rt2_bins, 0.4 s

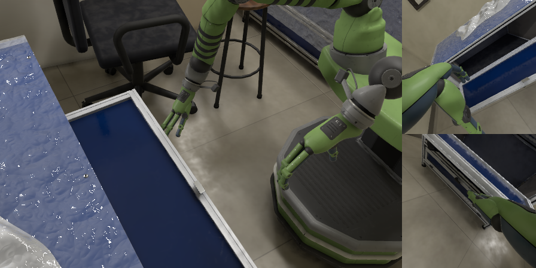R 556 -420 412, 0 0 -100, 94 34 0, 31, tips 62 122 85, 27 162 112, 4 174 119. L 579 161 858, 0 0 -100, -100 0 0, 118, tips 15 27 141, 23 -110 144, 6 -110 144. Camera 1079 485 1574, -36 -54 -76, -86 51 5

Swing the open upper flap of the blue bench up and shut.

0 135 127 172 129 125 130 188 128 128 128 128 128 128 128 128 128 148 109 122 148 109 101 8 128 124 129 128 130 128 128 130 128
